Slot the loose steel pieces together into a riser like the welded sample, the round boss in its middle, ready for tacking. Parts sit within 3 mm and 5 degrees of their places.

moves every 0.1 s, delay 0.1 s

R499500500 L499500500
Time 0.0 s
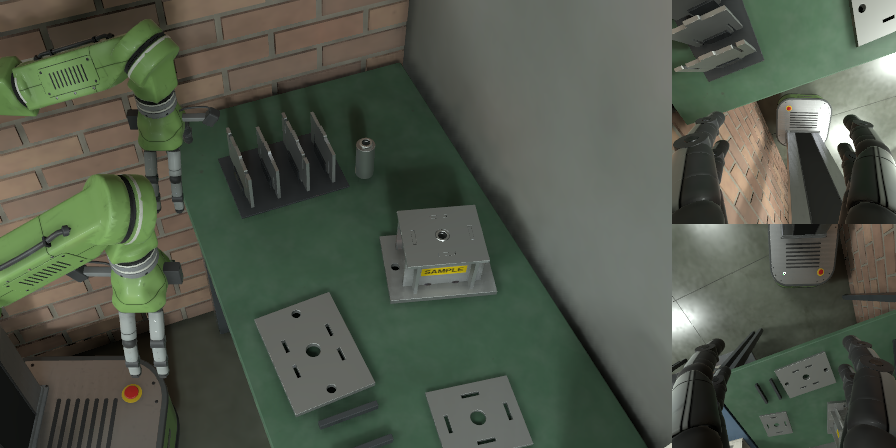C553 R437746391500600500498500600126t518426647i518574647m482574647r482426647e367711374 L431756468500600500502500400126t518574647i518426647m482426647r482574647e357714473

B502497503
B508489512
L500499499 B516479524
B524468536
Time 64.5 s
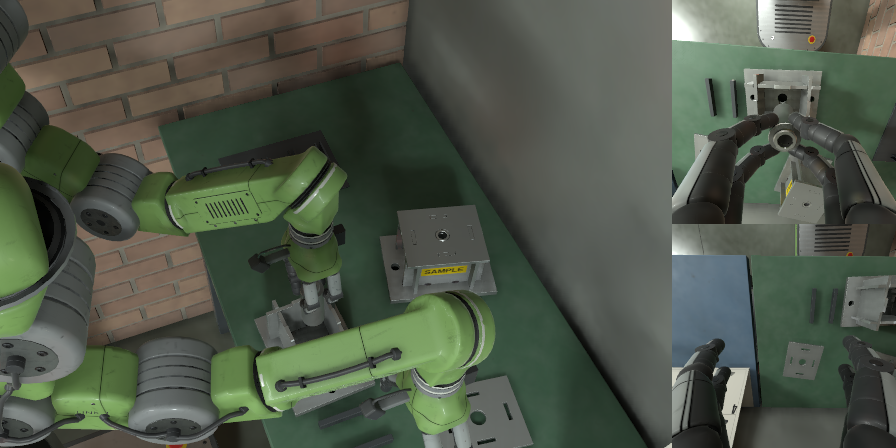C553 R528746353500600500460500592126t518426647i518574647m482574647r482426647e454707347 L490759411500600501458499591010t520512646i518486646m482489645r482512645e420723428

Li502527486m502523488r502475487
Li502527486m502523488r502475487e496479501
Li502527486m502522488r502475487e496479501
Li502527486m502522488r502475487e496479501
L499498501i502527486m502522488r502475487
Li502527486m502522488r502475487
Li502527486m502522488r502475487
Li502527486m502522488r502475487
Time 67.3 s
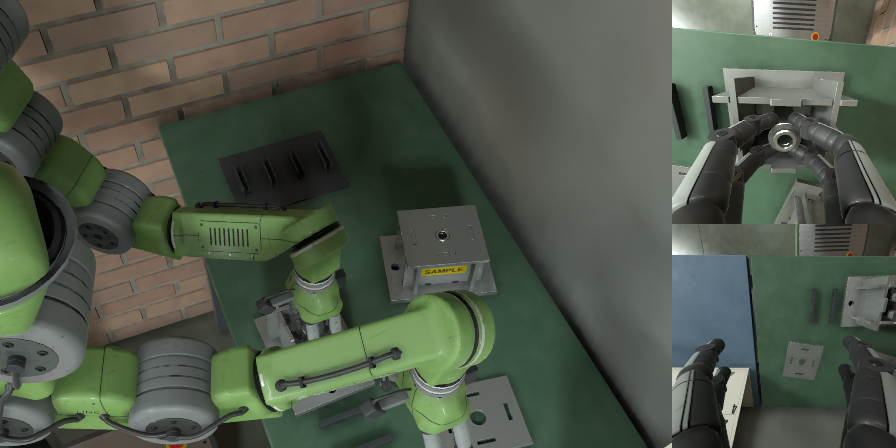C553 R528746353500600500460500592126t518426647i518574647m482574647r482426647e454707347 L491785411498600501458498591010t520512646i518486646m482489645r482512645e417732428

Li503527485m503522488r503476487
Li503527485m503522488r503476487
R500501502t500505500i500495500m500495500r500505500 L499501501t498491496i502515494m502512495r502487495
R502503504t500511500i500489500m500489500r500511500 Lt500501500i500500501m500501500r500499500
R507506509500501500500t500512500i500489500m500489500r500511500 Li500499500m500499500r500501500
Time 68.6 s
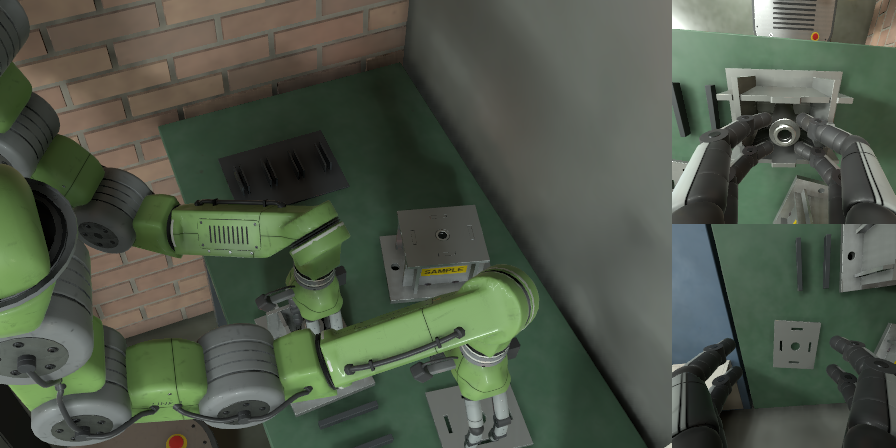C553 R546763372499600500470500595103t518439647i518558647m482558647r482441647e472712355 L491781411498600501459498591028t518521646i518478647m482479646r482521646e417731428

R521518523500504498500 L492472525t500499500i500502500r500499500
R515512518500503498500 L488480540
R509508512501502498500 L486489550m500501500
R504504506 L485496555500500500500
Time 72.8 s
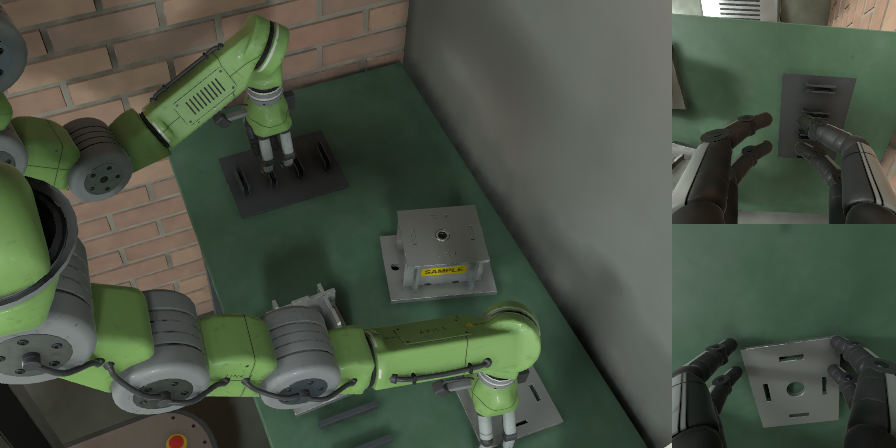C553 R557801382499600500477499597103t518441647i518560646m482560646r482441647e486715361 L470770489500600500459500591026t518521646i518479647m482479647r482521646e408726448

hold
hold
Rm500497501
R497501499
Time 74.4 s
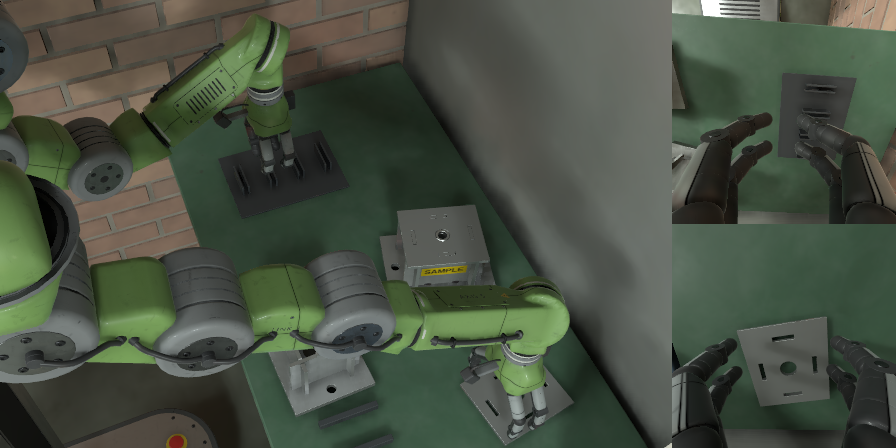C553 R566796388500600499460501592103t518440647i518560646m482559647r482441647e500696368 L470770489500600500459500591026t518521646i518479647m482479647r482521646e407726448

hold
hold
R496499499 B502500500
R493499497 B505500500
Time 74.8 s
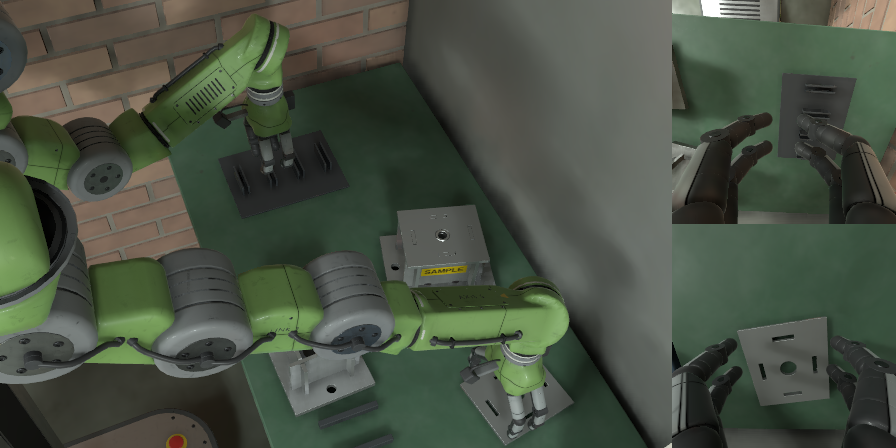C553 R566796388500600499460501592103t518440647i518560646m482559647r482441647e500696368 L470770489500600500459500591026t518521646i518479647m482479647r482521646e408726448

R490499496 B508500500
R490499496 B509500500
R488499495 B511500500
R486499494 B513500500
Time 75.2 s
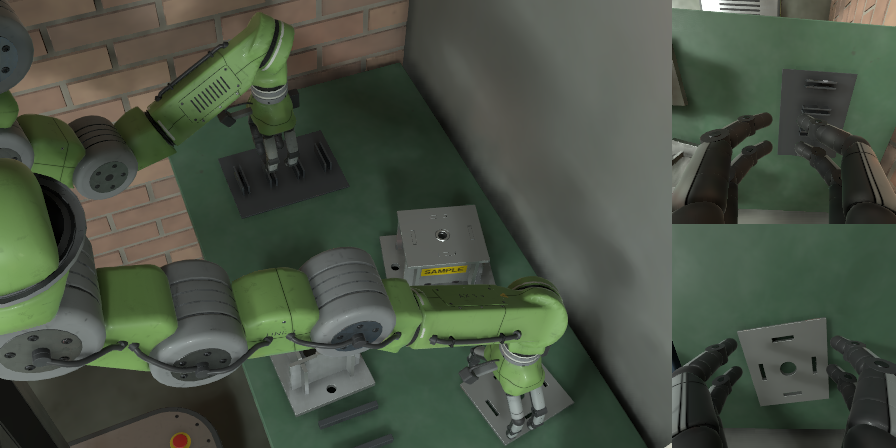C553 R565796388501600499460501592103t518440647i518560646m482559647r482441647e501695368 L472770490500600500459500591026t518521646i518479647m482479647r482521646e410726449

R485499494 B514500500
R486499494 B515500500
R485500493 B515500500
R485500493 B515500500
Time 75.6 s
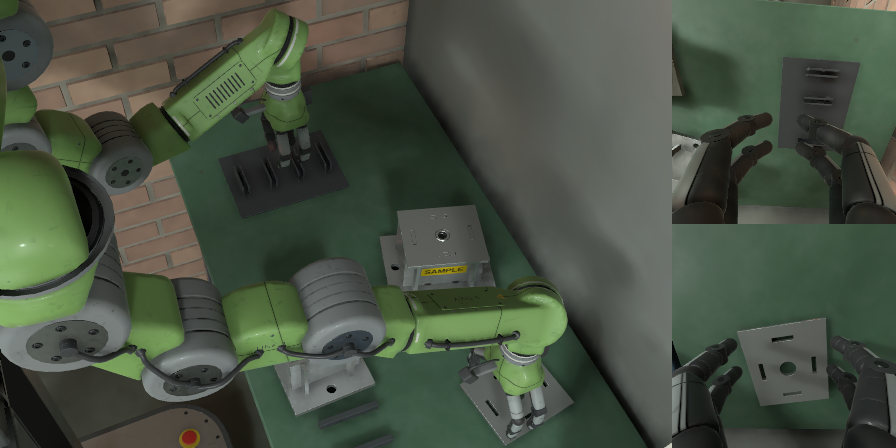C553 R565795388501600499460501592103t518440647i518560646m482559647r482441647e498699367 L477770493500600500459500591026t518521646i518479647m482479647r482521646e415726451

R485500494 B514500500
R486499495 B513500500
R487499495 B512500500
R489499495 B511500500
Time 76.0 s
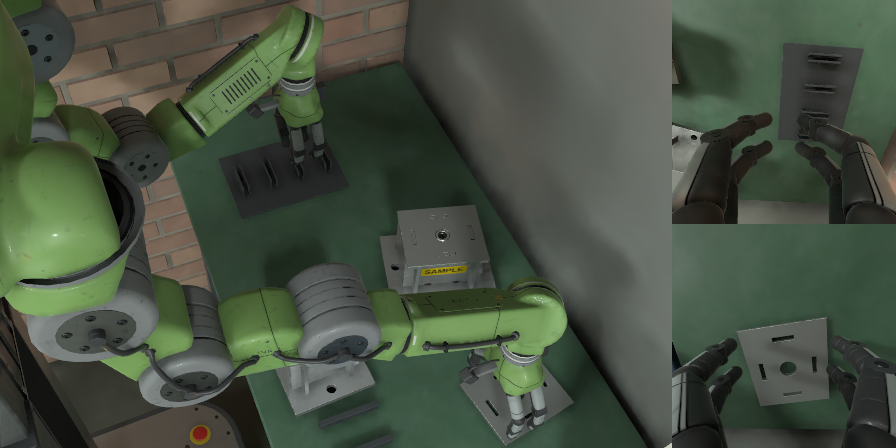C553 R565796388501600499460501592103t518440647i518560646m482559647r482441647e497702367 L483770495499600500459500591026t518521646i518479647m482479647r482521646e421726453

R492499496 B509500500
R494499497 B506500501
R495499498
hold
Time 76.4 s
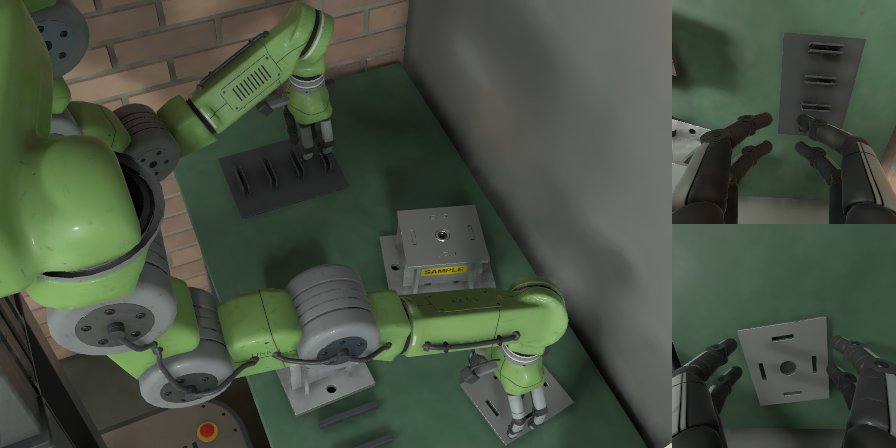C553 R566796388501600499460501592103t518440647i518560646m482559647r482441647e497703368 L487770497499600500459500591026t518521646i518479647m482479647r482521646e424726455

hold
hold
hold
hold
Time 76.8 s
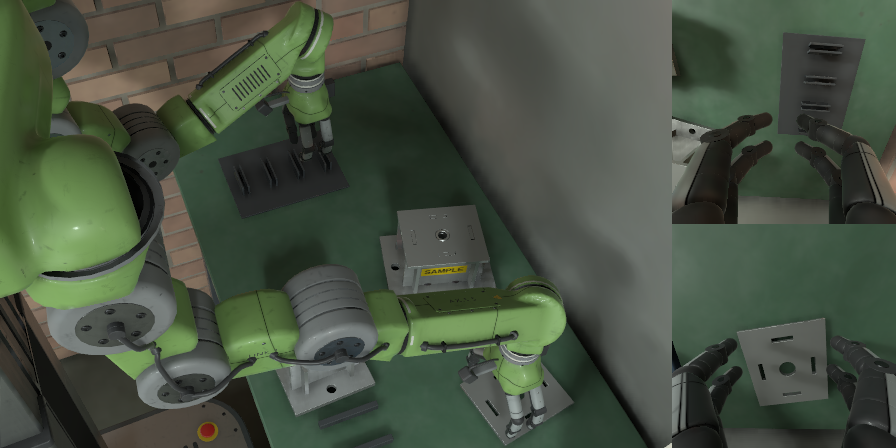C553 R565795388501600499460501592103t518440647i518560646m482559647r482441647e496703368 L486770497500600500458500591026t518521646i518479647m482479647r482521646e424726455

R504499502500498500500
R509497505500496500500e511500504 Le501499501
R515498509501493500500
R519502511501491500500
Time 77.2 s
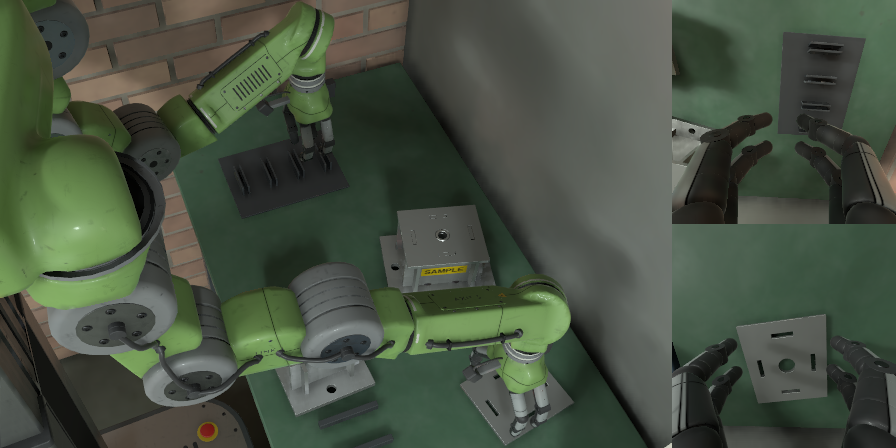C553 R567795389500600499458501591103t518440647i518560646m482559647r482441647e499702368 L486770497500600500458500591026t518521646i518479647m482479647r482521646e424726455

R516509509501492500500
R509515505500495500500
R502515502
R499511500
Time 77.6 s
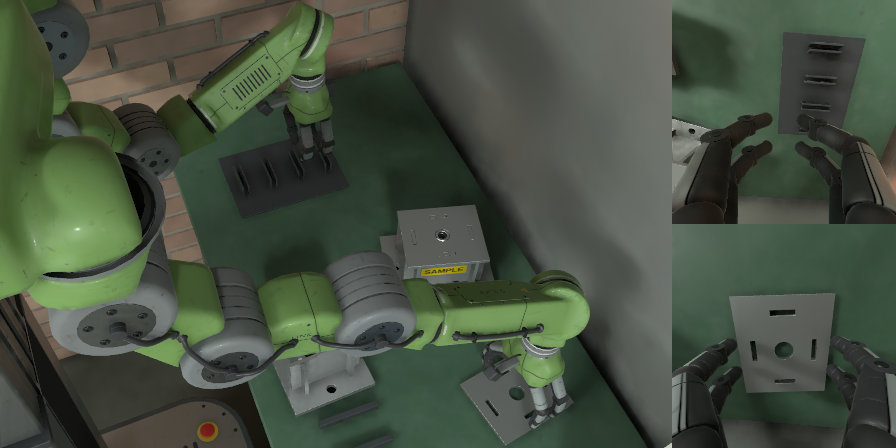C553 R573799393499600500448500586103t518440647i518560646m482559647r482441647e508701372 L486770497500600500458500591026t518521646i518479647m482479647r482521646e424726455

R498505499
hold
R498503499
hold
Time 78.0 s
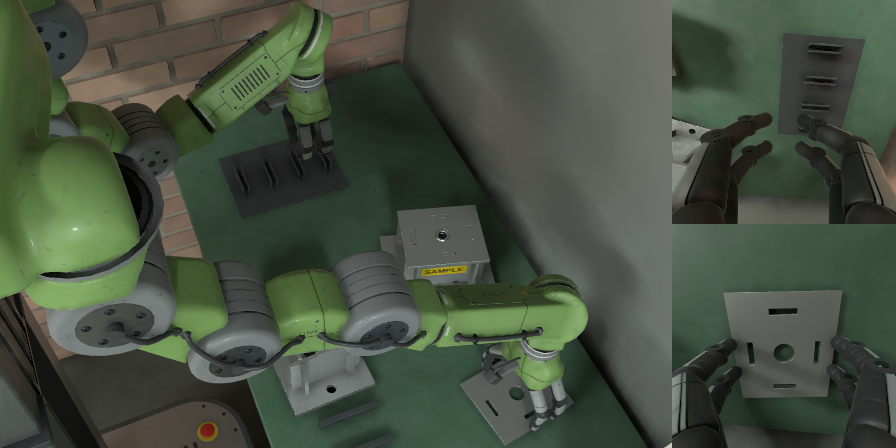C553 R574802393500600500448500585103t518440647i518560646m482559647r482441646e509702372 L486770497500600500458500591026t518521646i518479647m482479647r482521646e424726455

hold
Rt500503500i500496500m500497500r500503500
Rt500509500i500491500m500492500r500509500
Ri500498500m500498500r500502500
Rt500510501i500484501m500484501r500516501
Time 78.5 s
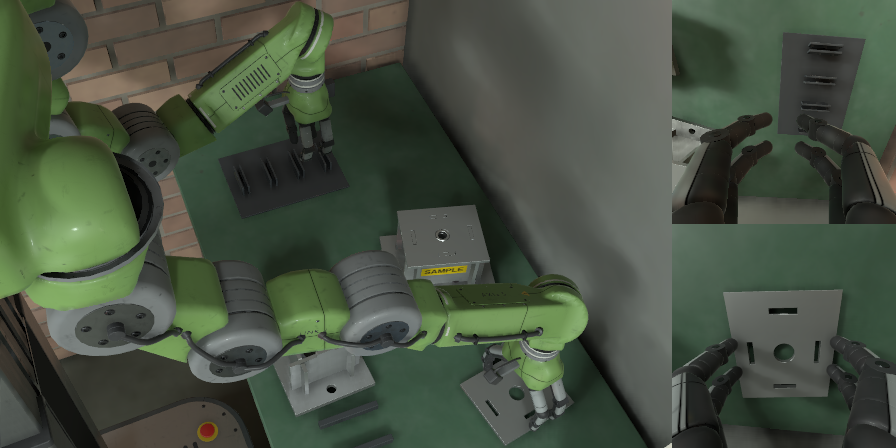C553 R574802393500600500448500585099t518443646i518558646m482558646r482442646e509702372 L486770497500600500459500591026t518521646i518479647m482479647r482521646e425726455

Rt500519501i500469500m500470500r500530500
Rt500527499i500458497m500458497r500541497
R497502499r500541496
R497499499
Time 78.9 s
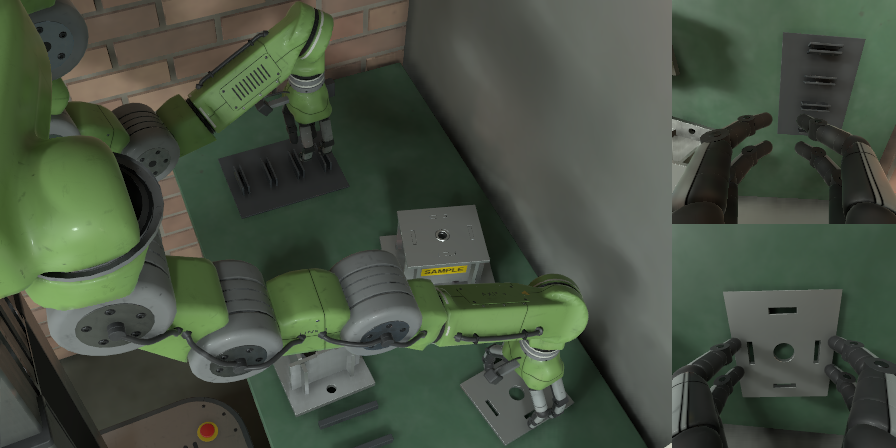C553 R574802393500600500448500585096t519445647i518557646m482556647r482443647e509702372 L486770497500600500458500591026t518521646i518479647m482479647r482521646e424726455

R498494499e494505498
R498484499e490507497
R499472499e489505496
R499460500e487505496
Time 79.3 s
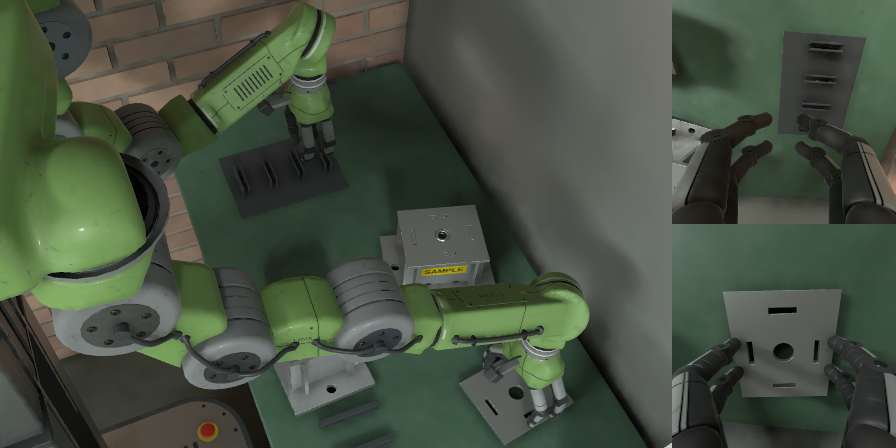C553 R574799393499600500448500585095t519445647i518556647m482556647r482443647e506705371 L487770497499600500459500591026t518521646i518479647m482479647r482521646e424726455

R496452500500499499500
R489449503500495500500
R479452506500489500500
R466466509500483500500
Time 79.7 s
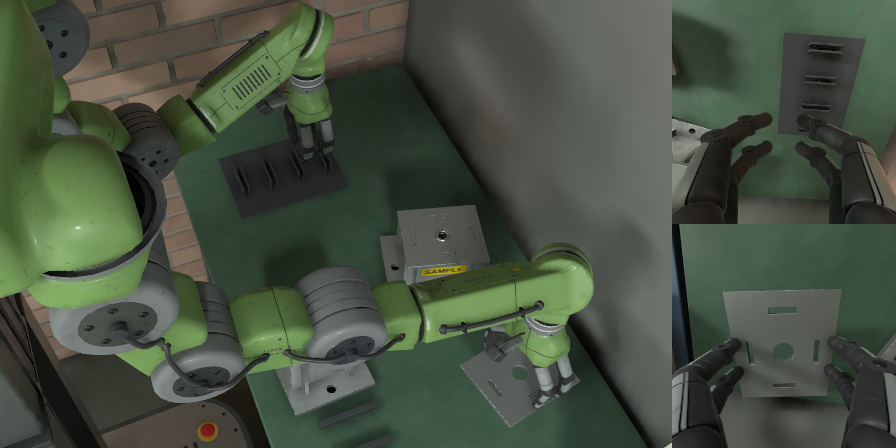C553 R570780393500600500444500583095t519445647i518556647m482556647r482443647e499706369 L486770497499600500458500591026t518521646i518479647m482479647r482521646e424726455

R456479511500478500500
R449490511500475501500
R448494512500475501500
R448497512500475501500
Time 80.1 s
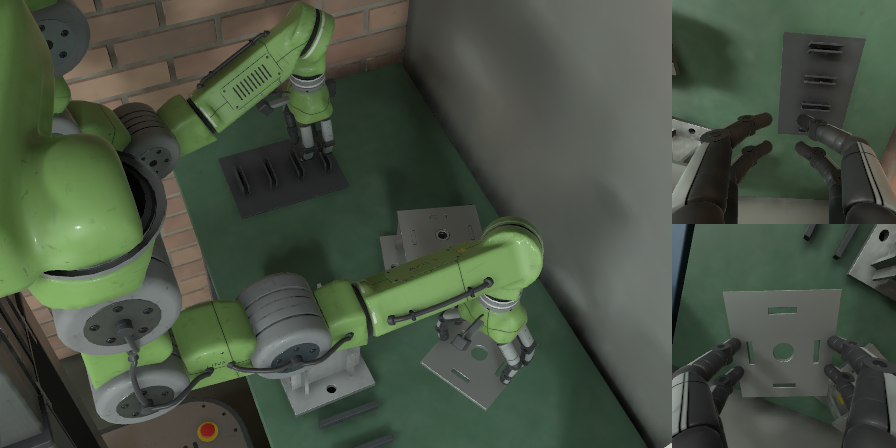C553 R552774397501600500420500560095t519445647i518556647m482556647r482443647e483707367 L486770497499600500458500591026t518521646i518479647m482479647r482521646e424726455

R449497512500474500500
R449497512500474500500e464507491
R449496512500475501500e466511490
R448496512500475501500e469513489 Le501501501
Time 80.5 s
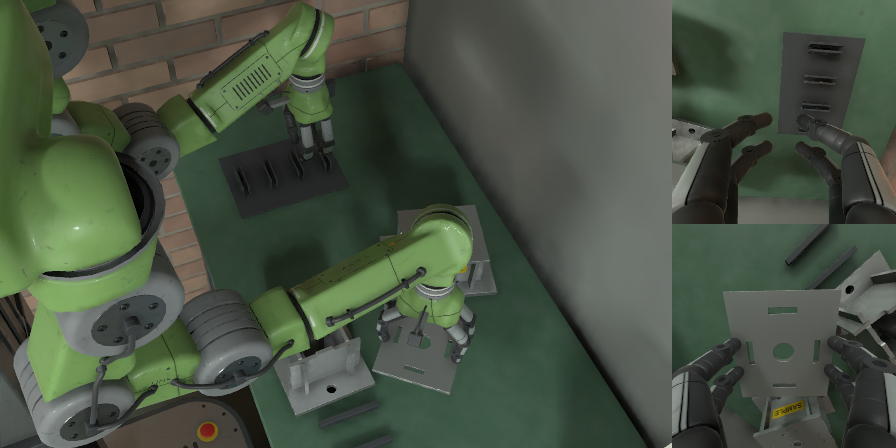C553 R530774402501600500404501527095t519445647i518556647m482556647r482443647e465710363 L486770497499600500459500591026t518521646i518479647m482479647r482521646e424726455

R448497512500474501500e471510488 Le501498500
R449497512500474501500e474509487 Le501497500
R450497512500476501500
R456497510500479501500
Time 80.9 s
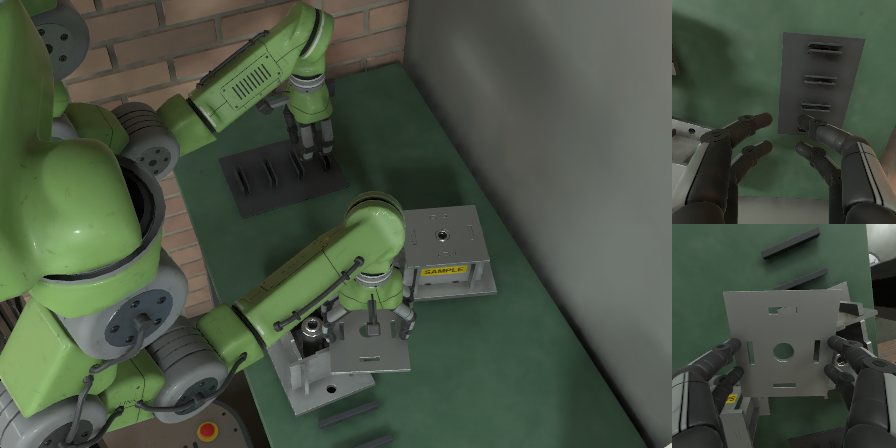C553 R509774407501600500400501490095t519445647i518556647m482556647r482443647e452715357 L486770497499600500458500591026t518521646i518479647m482479647r482521646e425726455

R462497509500481500500
R468498508500484500500
R474500506500487501500
R483503503501491501500
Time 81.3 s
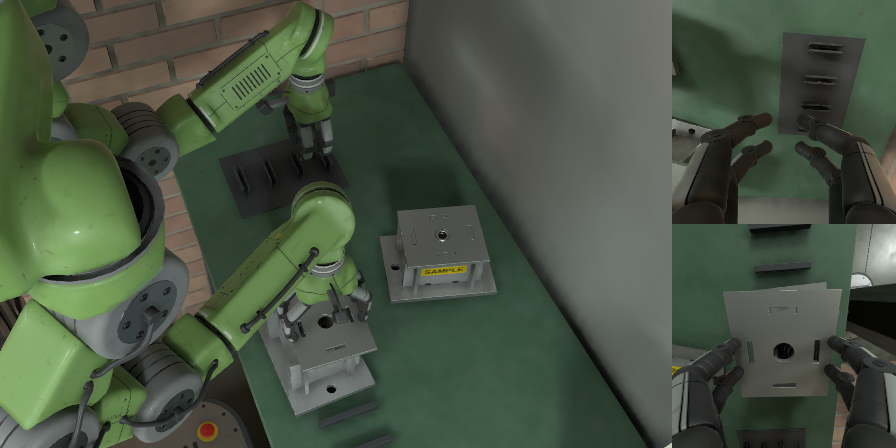C553 R494774410501600499406501465095t519445647i518556647m482556647r482443647e445715351 L486770497499600500459500591026t518521646i518479647m482479647r482521646e425726455

R491503502
R496501501500499500500
hold
R499498499
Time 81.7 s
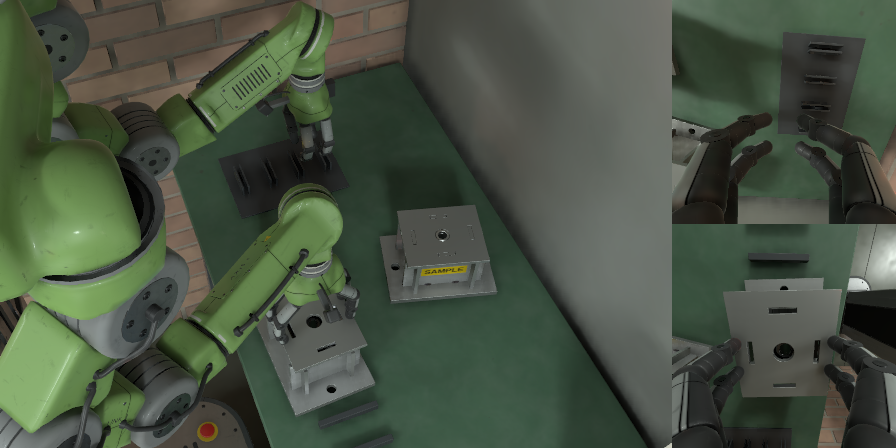C553 R490776411500600500409500459095t519445647i518556647m482556647r482443647e444716350 L486770497500600500459500591026t518521646i518479647m482479647r482521646e425726455

hold
hold
R497497501497499499500
R495498503494499498500
R496499503495500498500
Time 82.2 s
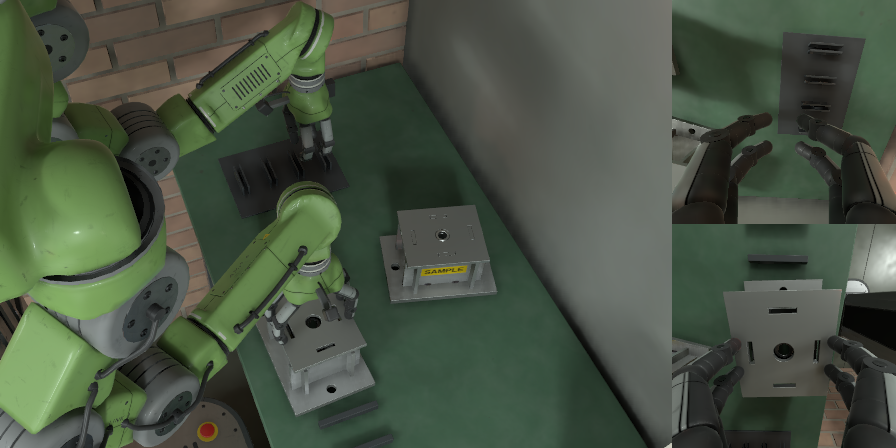C553 R490776411501600497409500459095t519445647i518556647m482556647r482443647e444716350 L486770497500600500458500591026t518521646i518479647m482479647r482521646e424726455

R498501501497500499500
R499500499
R500499497
R500499496
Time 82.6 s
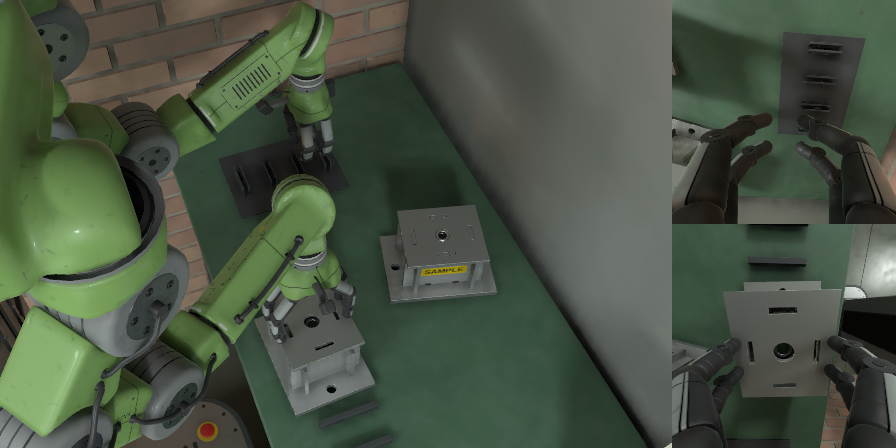C553 R489777412502600493409499459095t519445647i518556647m482556647r482443647e445716352 L486770497500600500459500591026t518521646i518479647m482479647r482521646e425726455

R500499496
R501500498
R501500499500500500500
R499500498
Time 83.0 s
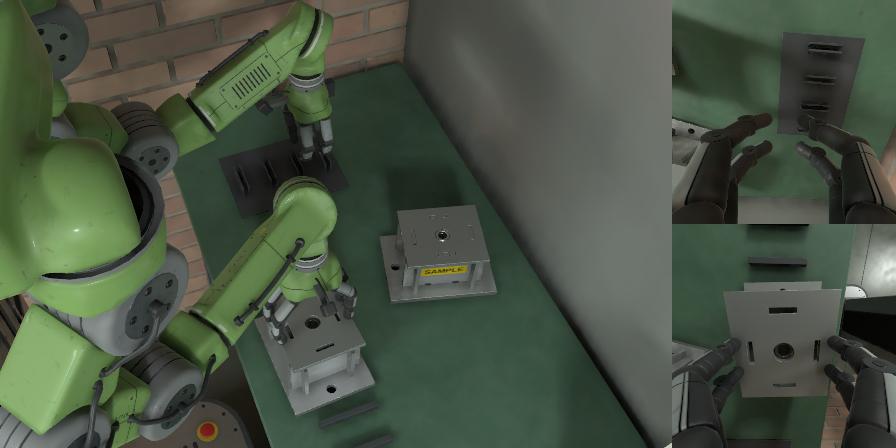C553 R490777412502600494409499459095t519445647i518556647m482556647r482443647e445716352 L486770497500600500458500591026t518521646i518479647m482479647r482521646e424726455

R497499498501500500500
R496499498
hold
R498499499
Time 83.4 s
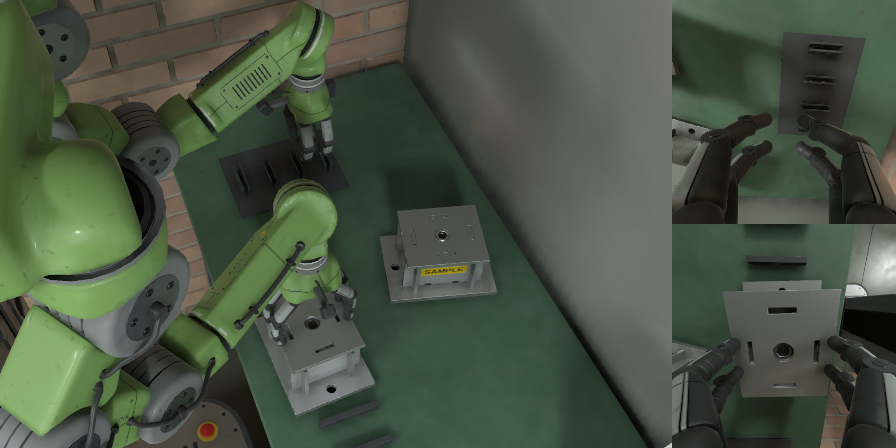C553 R490777412502600495409500459095t519445647i518556647m482556647r482443647e445716351 L487770497499600500459500591026t518521646i518479647m482479647r482521646e425726455

R500499500
R500499500501500501500
R499499499
hold
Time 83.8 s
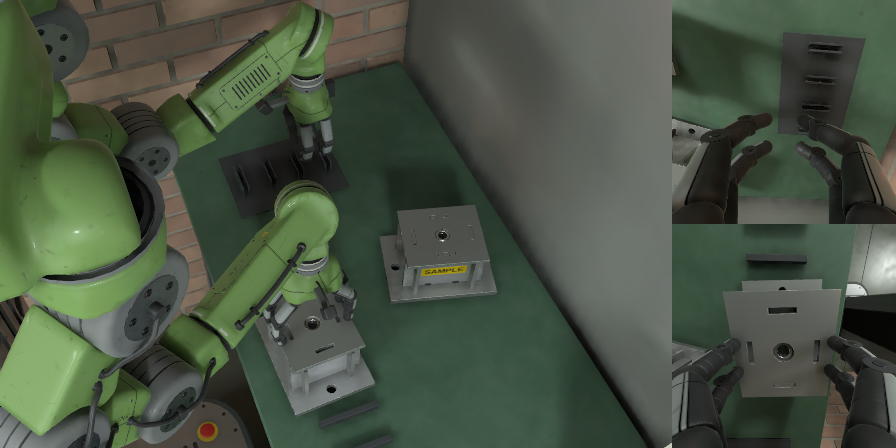C553 R490778412501600496409499459095t519445647i518556647m482556647r482443647e445716351 L486770497500600500459500591026t518521646i518479647m482479647r482521646e424726455

R500498498501500500500
R500498497
R500498497
R499498498500500500500
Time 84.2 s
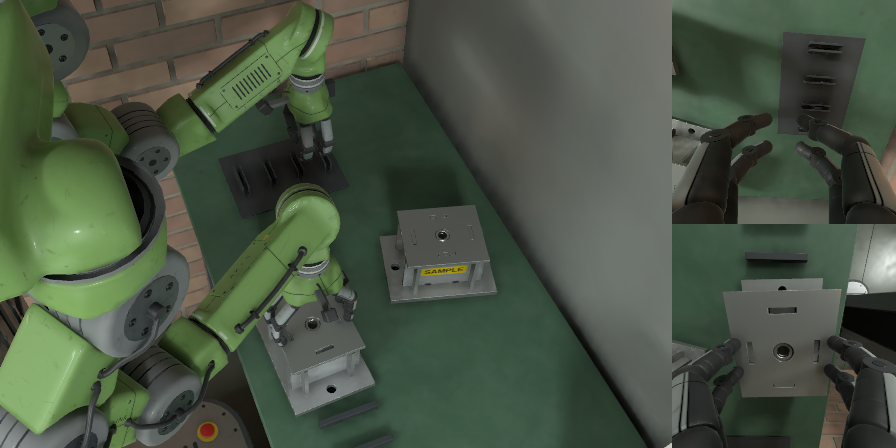C553 R490778412501600497409499459095t519445647i518556647m482556647r482443647e444717351 L486770497500600500458500591026t518521646i518479647m482479647r482521646e424726455

R499499499501500500500
hold
hold
hold
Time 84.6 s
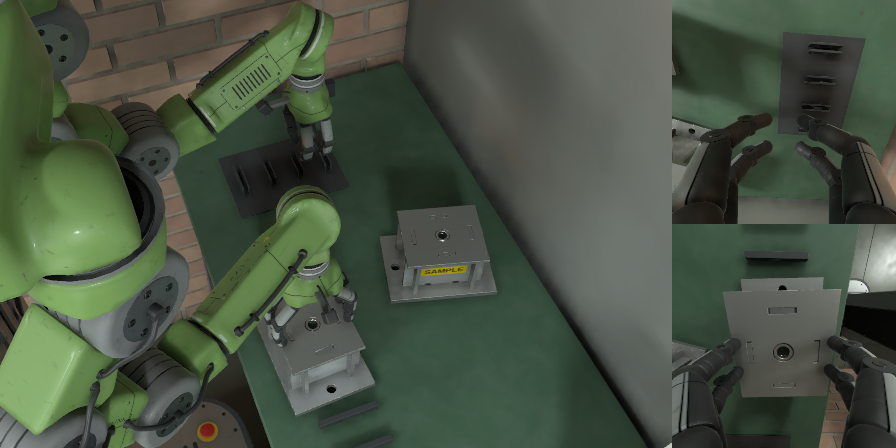C553 R490779411500600498409500459095t519445647i518556647m482556647r482443647e444717350 L486770497500600500459500591026t518521646i518479647m482479647r482521646e424726455

hold
R499498499500500500500
R499498499501500501500
R499499499
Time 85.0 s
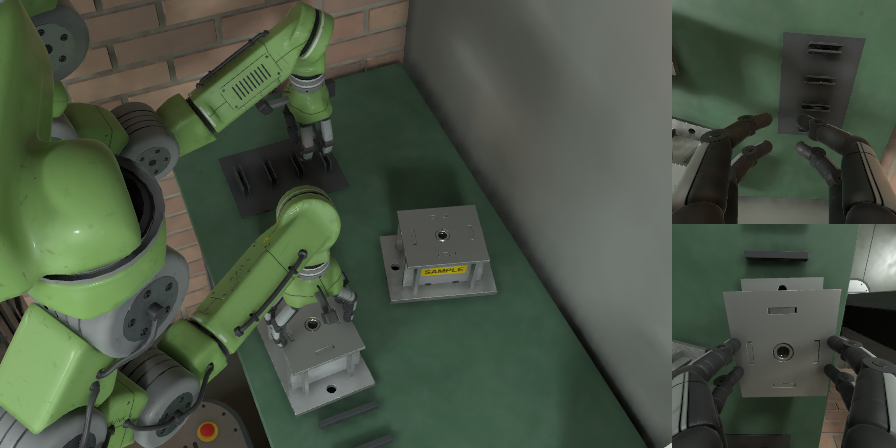C553 R490779411500600498409499459095t519445647i518556647m482556647r482443647e444717350 L486770497500600500459500591026t518521646i518479647m482479647r482521646e424726455

R499499499501500500500
hold
R499499499
hold
hold
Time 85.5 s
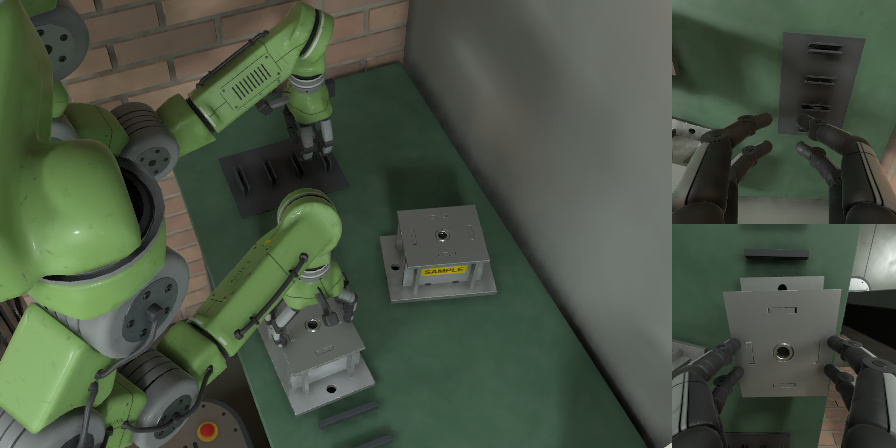C553 R490779411500600500409500459095t519445647i518556647m482556647r482443647e444717350 L486770497500600500458500591026t518521646i518479647m482479647r482521646e424726455

R499501499t500524499i500464497m500464497r500538498
Rt500510501i500482501m500482501r500519502
Rt500494501i500504501m500504501r500498502
Rt500490500i500511500m500512500r500490500
Rt500488499i500513499m500514499r500488499
Rt500486498i500513498m500514498r500487498
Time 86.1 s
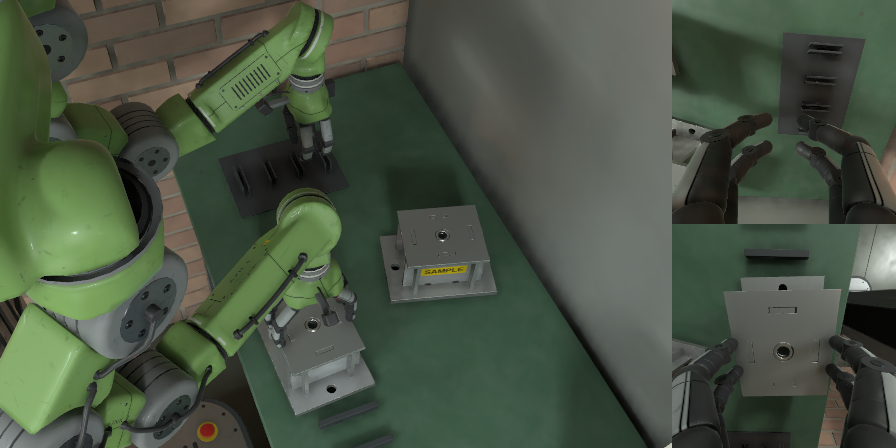C553 R490779411500600500409500459107t519439648i518561648m482562648r482439648e444717350 L486770497500600500459500591026t518521646i518479647m482479647r482521646e425726455

Rt500490498i500506499m500506499r500491498
Rt500497499i500501500m500500499r500499500
Rt500503500i500498500m500497500r500502500
Rt500505500
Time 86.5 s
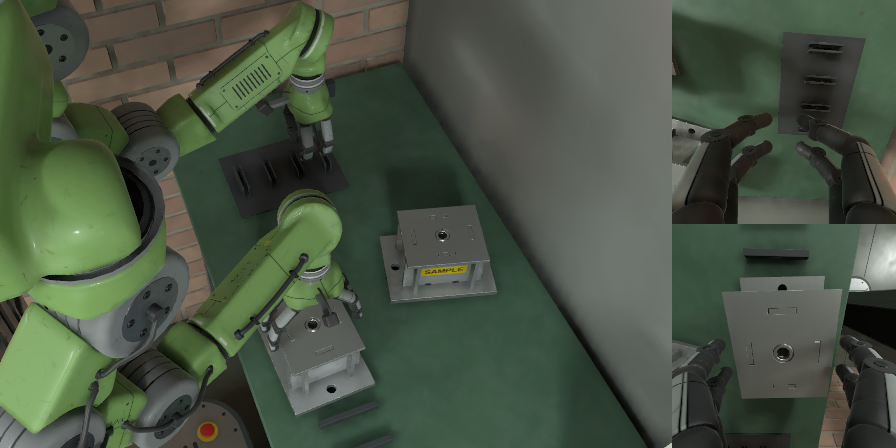C553 R490779411500600499409499459125t519428646i518570646m482569646r482429646e444717350 L486770497500600500458500591026t518521646i518479647m482479647r482521646e425726455

Rr500502500
Rt500501500r500501500
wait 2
R499496499
R499492499
R499483499
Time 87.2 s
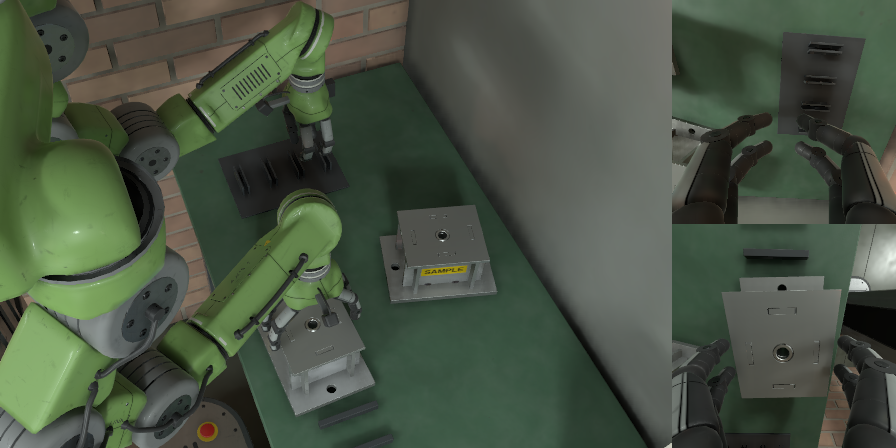C553 R490779411500600499409499459120t519432646i518568646m482568646r482432646e444717350 L486770497500600500458500591026t518521646i518479647m482479647r482521646e425726455

R499473499
R499465498
R499462494
R498466483
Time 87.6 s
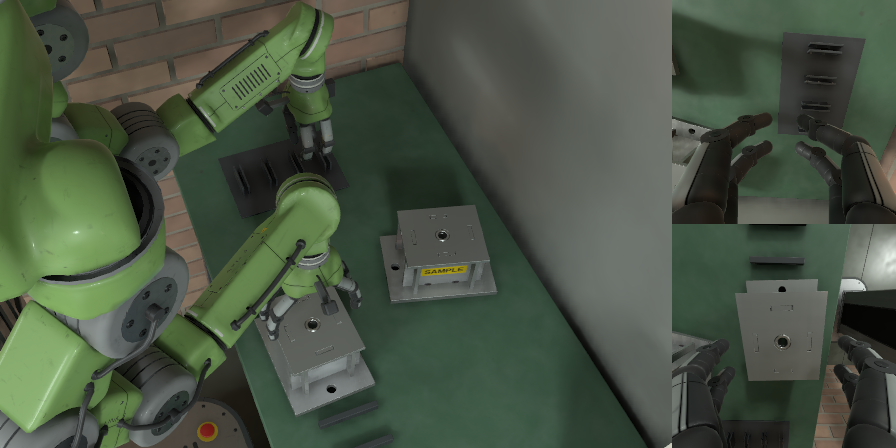C553 R490768411500600500409500459120t519432646i518568646m482568646r482432646e444713350 L486770497500600500458500591026t518521646i518479647m482479647r482521646e425726455

R497474469
R495484456
R494493448
R494498448
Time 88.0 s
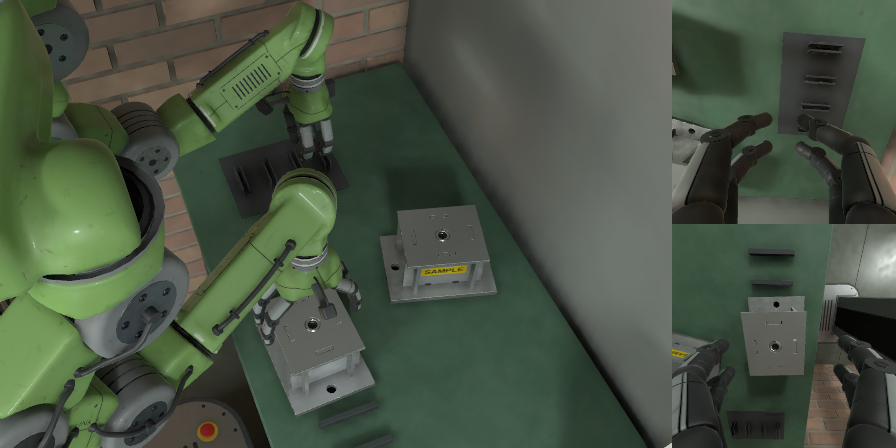C553 R489757400500600500409500459120t519432646i518568646m482568646r482432646e438709343 L486770497500600500458500591026t518521646i518479647m482479647r482521646e425726455

R495500455
R496501466
R497501477
R498501487499500500500
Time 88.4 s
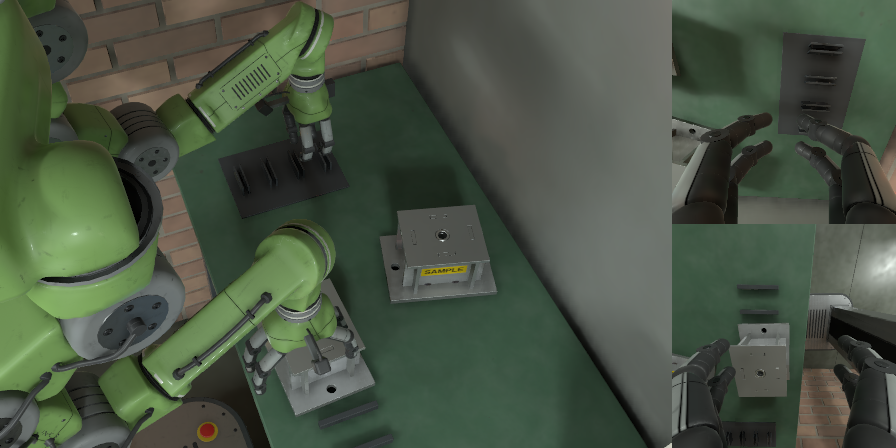C553 R487756381500600501409500459120t519432646i518568646m482568646r482432646e426715339 L486770497500600500458500591026t518521646i518479647m482479647r482521646e425726455

hold
hold
hold
hold
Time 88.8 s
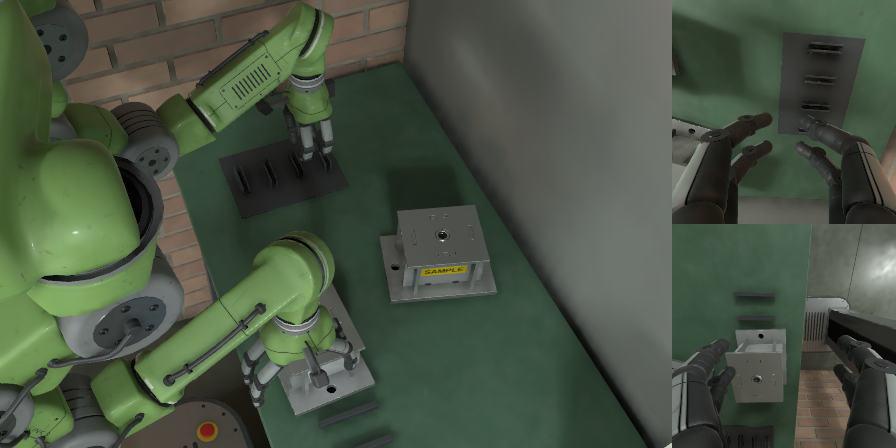C553 R487757378500600500409500459120t519432646i518568646m482568646r482432646e424716339 L486770497500600500458500591026t518521646i518479647m482479647r482521646e425726455

hold
hold
hold
hold
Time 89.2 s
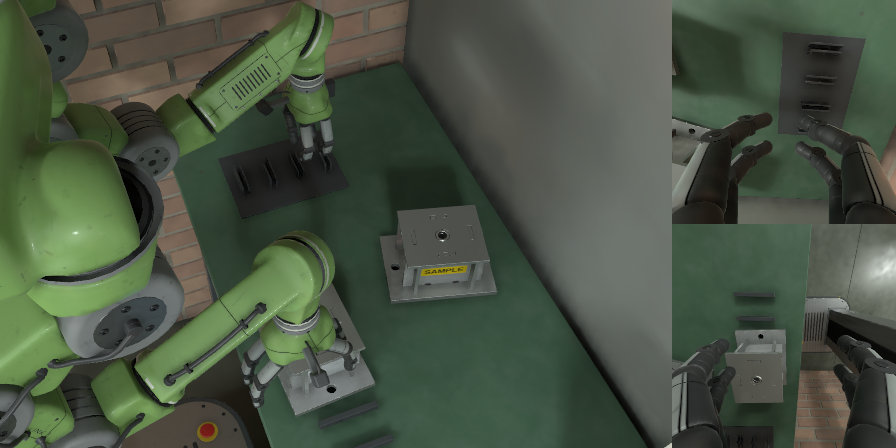C553 R487757378500600500409500459120t519432646i518568646m482568646r482432646e424716339 L486770497500600500459500591026t518521646i518479647m482479647r482521646e425726455

hold
hold
hold
hold
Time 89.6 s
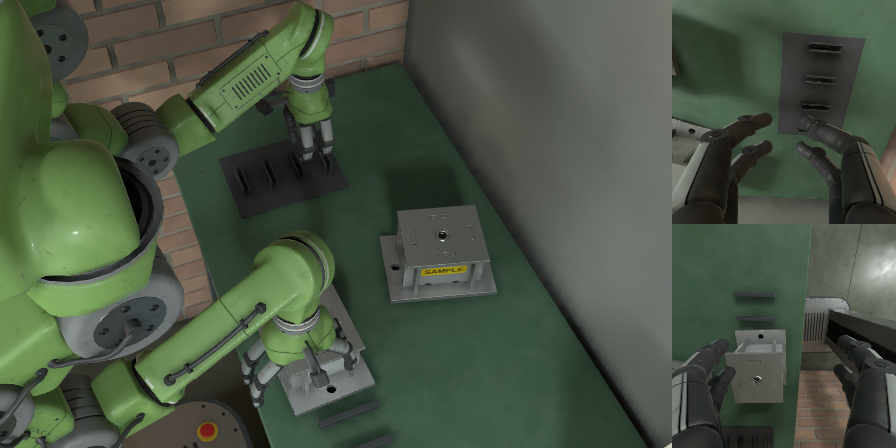C553 R487757378500600500409500459120t519432646i518568646m482568646r482432646e424716339 L486770497500600500459500591026t518521646i518479647m482479647r482521646e425726455

done
